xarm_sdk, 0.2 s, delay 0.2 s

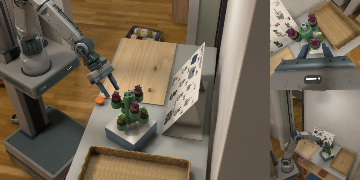R 629 -31 272, 63 -3 -77, -6 -100 -1, 50. Camera 1448 -886 1399, -45 56 -69, 80 60 -3
arm.set_servo_cartesian([629.3, -31.0, 272.2, -179.6, -39.2, -3.6])
arm.set_gripper_position(385)

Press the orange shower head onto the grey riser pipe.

arm.set_servo_cartesian([571.8, -10.4, 260.4, -180.0, -35.9, -8.6])
arm.set_gripper_position(540)
